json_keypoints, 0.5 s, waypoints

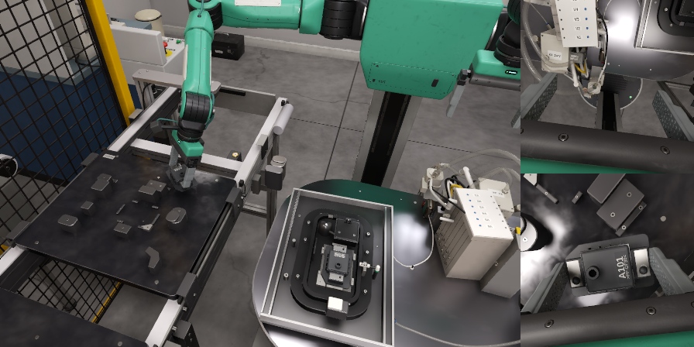R 578 -576 968, 28 -24 -93, -65 -76 0, 93. L 500 115 1265, 0 0 -100, 0 -100 0, 110. Camera 1196 -117 1681, -67 -23 -70, -32 95 -1
{"right": {"points": [544.3, -546.6, 1079.4, 614.8, -532.7, 968.0, 542.0, -618.8, 968.2]}, "left": {"points": [500.0, 115.0, 1385.1, 499.9, 49.8, 1265.2, 500.1, 179.8, 1265.0]}}

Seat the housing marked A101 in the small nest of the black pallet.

{"right": {"points": [659.3, -636.8, 1088.5, 711.7, -592.4, 977.4, 695.8, -694.3, 977.0]}, "left": {"points": [500.1, 115.0, 1385.0, 500.0, 49.6, 1265.2, 500.3, 179.6, 1264.9]}}
